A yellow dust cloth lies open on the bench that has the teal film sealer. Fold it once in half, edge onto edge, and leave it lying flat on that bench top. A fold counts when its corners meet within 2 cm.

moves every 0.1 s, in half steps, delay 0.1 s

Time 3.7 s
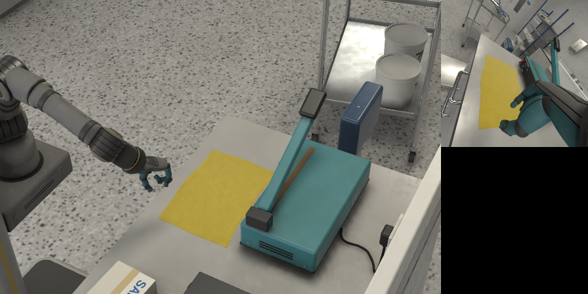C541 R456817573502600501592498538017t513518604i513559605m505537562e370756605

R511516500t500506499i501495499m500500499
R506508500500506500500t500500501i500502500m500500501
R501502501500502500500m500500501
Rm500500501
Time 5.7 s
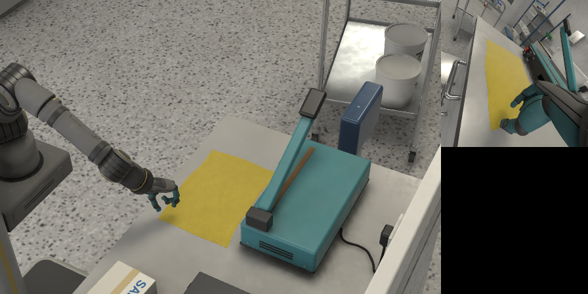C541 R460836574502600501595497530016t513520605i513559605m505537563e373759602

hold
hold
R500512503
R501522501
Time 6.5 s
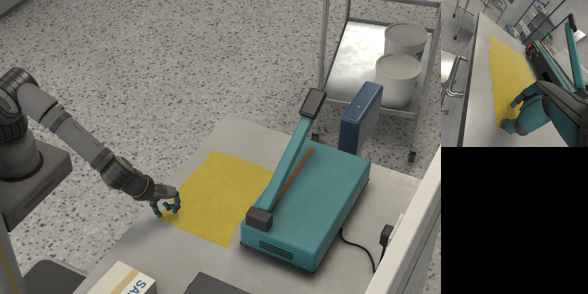C541 R460842574503600501595497530016t513520605i513559605m505537563e375761600

hold
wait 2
R501504501t500501500
R504504501t500505499i500496499m500500499
R506504503t501509498i501492498m500500497
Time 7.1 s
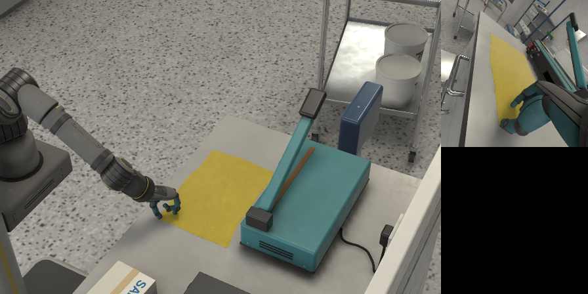C541 R460843574502600501595497530015t513520604i513559605m505537562e375761599

R507504504t500507499i500494499
R507504504t500507498i500495499m500500497
R506502505t500503500i500499500m500500497
R506502505t500504499i500497499
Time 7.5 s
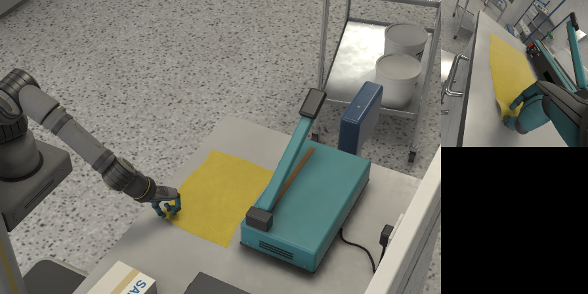C541 R461843574502600501595497530004t513528603i513552604m505537559e376762599

Rt500504500i500497500m500500497
R504502504t500504499i500496499
Rm500500497
Rt500503500i500497500
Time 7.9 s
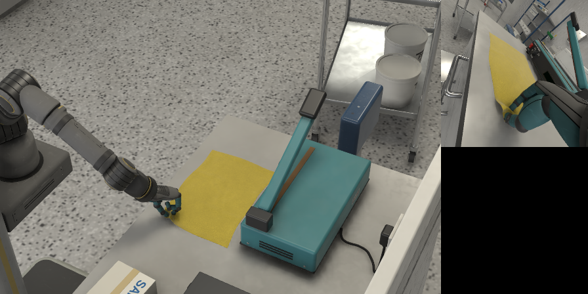C541 R461843575502600501595497530000t513532602i514549603m505537556e376762599

R501500501m500500498
Rt500502500i500498500m500501498
Rt500503499i500497499
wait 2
R501496501t500502500
R503488503
R509478505499498501500
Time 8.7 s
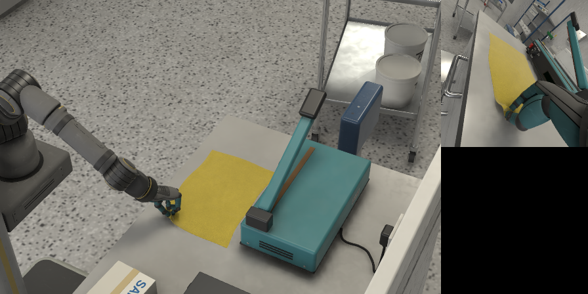C541 R461843575503600501595497530000t513534602i514547603m505538553e376762599

R519468509t500503499i500497499
R529468516499496504500
R538476521500494503500
R539486523500492503500
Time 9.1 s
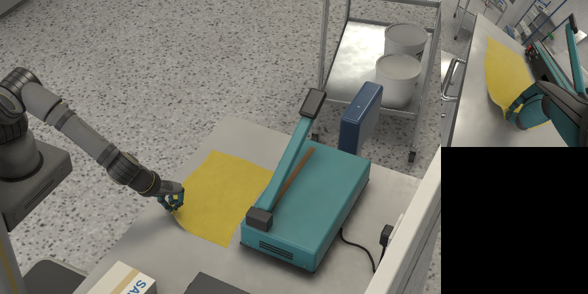C541 R464839576502600500595498531000t513535602i514547603m505538553e377762601

R538492521499494501500
R526496516
R515498511
hold
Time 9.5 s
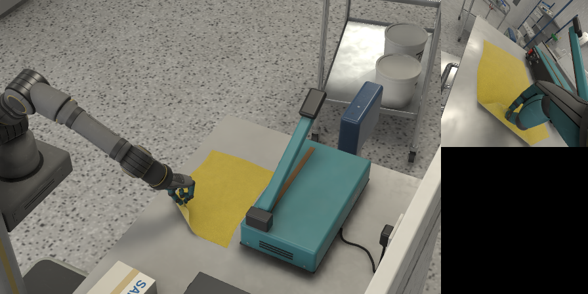C541 R470837579500600500594500535000t513535602i514547603m505538553e381764601

hold
hold
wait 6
R516498506500494500500
R530498512500488500500
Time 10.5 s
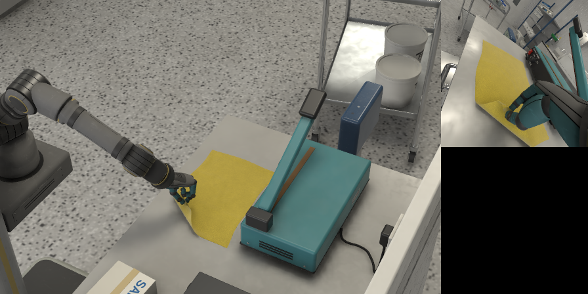C541 R471837579500600500594500535000t513535602i514547603m505538553e382764602

R547500519500480500500
R556502525500476500500
R561504532500472500500
R562506536499470499500
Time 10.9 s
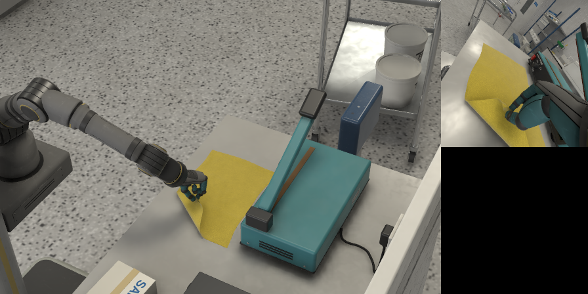C541 R479837582500600500589500546000t513535602i514547603m505538553e387769600

R561508537497468497500
R558510540498466496500
R553510543495464493500
R546508548494464489500
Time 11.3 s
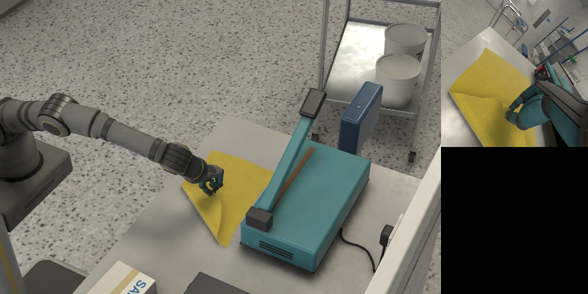C541 R489838589501600499578500563000t513535602i514547603m505538553e397781600

R536506550491464486500
R527506553491466483500
R520506554491466483500
R515504557490464485500
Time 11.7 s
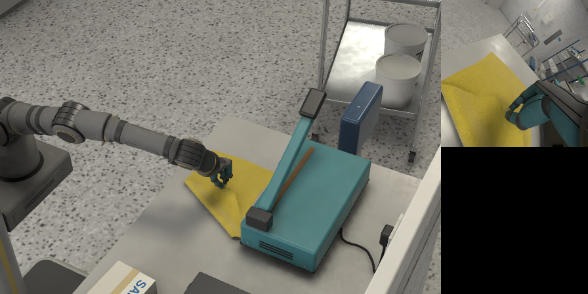C541 R496840597510599496563497578000t513535602i514547603m505538553e404790603

R511502556491462486500
R506502555490462488500
R501502555490462490500
R498502555491462492500
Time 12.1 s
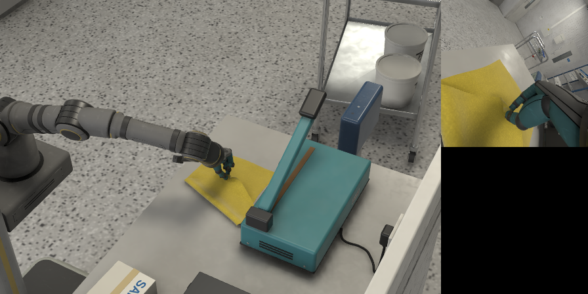C541 R498840606519598493543498590000t513535602i514547603m505538553e405790606

R494502554491462495500
R488500554491462497500
R478500556493462502500
R471498558495462506500
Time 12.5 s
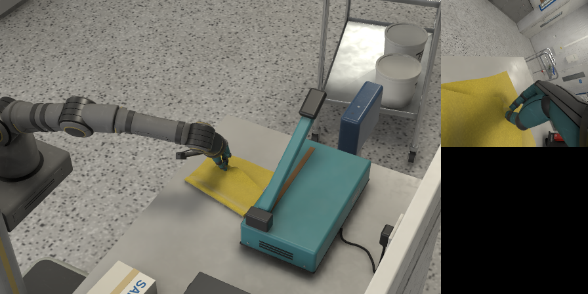C541 R497841616524597493521502598000t513535602i514547603m505538553e407790609

R470500554497466509500
R471498546499472510500
R476498538499478510500
R480498528499484507500
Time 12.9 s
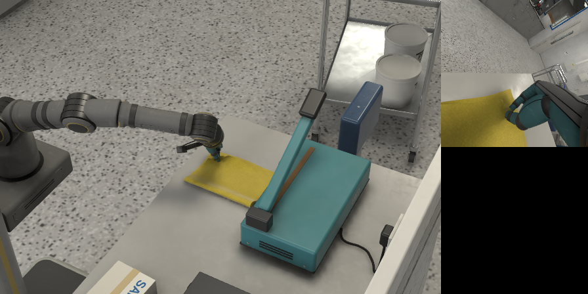C541 R492841625521598495502504600000t513535602i514547603m505538553e407789612

R487500517499490504500
hold
hold
hold
